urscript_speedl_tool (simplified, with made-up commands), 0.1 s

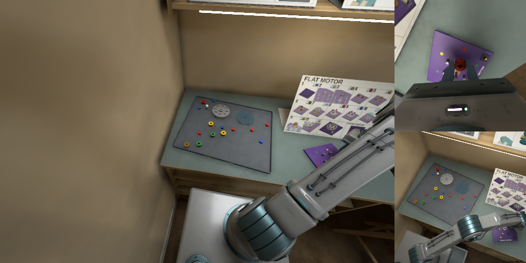R 687 626 332, 1 100 0, 62 0 -78, 27. Base. Camera 682, 0 80 60, 100 0 0

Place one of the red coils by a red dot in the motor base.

speedl(in_tool([0.009, 0.006, 0.023, 0.00, 0.00, 0.00]), a=5)
rq_move(205)
set_base([0.000, 0.000, 0.00])
